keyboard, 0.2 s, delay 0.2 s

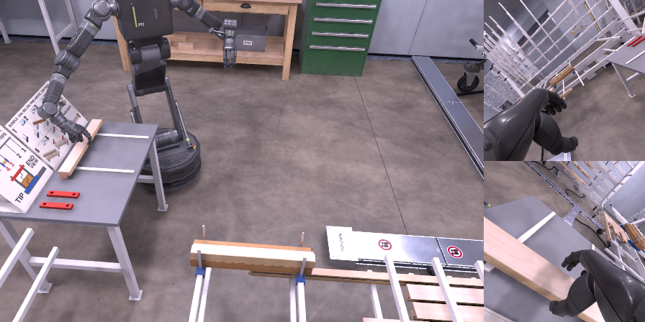R -809 1192 1484, 0 100 1, 100 0 -7, 70, tips 15 4 124, 24 89 125, 7 89 125, -10 40 66, -22 40 59. L -61 911 1822, 1 94 -34, 1 34 94, 60, tips 15 -9 124, 21 -84 125, 4 -84 125, -12 -85 122, -27 -87 109. Base. Camera 1261, 2 66 75, 100 -2 0

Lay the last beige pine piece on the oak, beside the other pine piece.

R> f1 x11 thumb 0 7 0 index 0 -7 0 middle 0 -5 0
